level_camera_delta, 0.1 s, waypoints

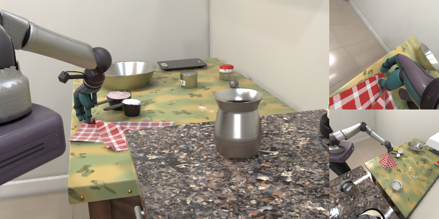R -279 464 1322, 0 100 0, -55 0 83, 25, tips 15 26 125, 24 65 126, 7 67 125, -10 40 65, -21 40 57. Camera 483, -1 32 95, 100 5 0

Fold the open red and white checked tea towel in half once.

R500500501500501500502t500500500i500503500m500501501r500500501l500500502
